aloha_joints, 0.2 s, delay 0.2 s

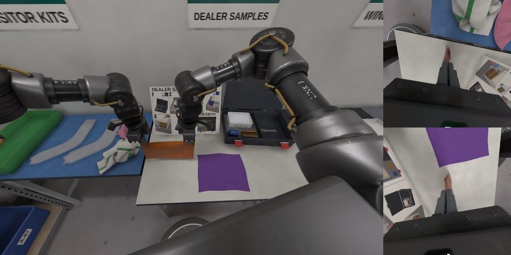R joints 104 16 -111 111 -69 6 110, 469 -118 167, 0 0 -100, -96 29 0, 2. L joints 103 9 -114 94 -68 12 67, 528 88 165, 0 0 -100, 96 -29 0, 2. Torso joints 770. Base. Head -17 48. Camera 126 -23 664, 64 -20 -75, -29 -96 0
[1.803, 0.163, -1.989, 1.634, -1.181, 0.205, 1.170, 0.02, 1.807, 0.284, -1.944, 1.938, -1.202, 0.099, 1.926, 0.02, 0.770, 0.000, 0.000, 0.000, -0.298, 0.841]

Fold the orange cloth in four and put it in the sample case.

[1.803, 0.163, -1.989, 1.635, -1.180, 0.203, 1.171, 0.01, 1.807, 0.283, -1.944, 1.938, -1.203, 0.098, 1.926, 0.00, 0.770, 0.000, 0.000, 0.000, -0.296, 0.841]
